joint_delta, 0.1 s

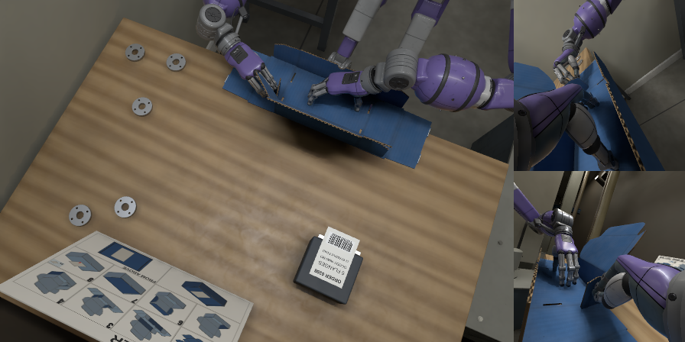R joints 46 46 -16 88 121 -63 -61, 493 -183 841, 3 66 -75, 48 65 59, 0, tips 15 45 123, 21 51 126, 5 49 124, -13 51 122. L joints 85 36 -73 116 57 -58 -7, 438 -22 814, 16 0 -99, -18 98 -3, 96, tips 16 14 121, 21 -101 125, 4 -106 125, -13 -107 122. Torso joints 369. Base. Camera 963 47 1792, -25 -15 -96, -49 87 -1

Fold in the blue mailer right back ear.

R444498516571482583529500t504525487i498482491m500493496r500501500 L487501491485492513489492t502494501i501511503m500500500r500500500 B500500500
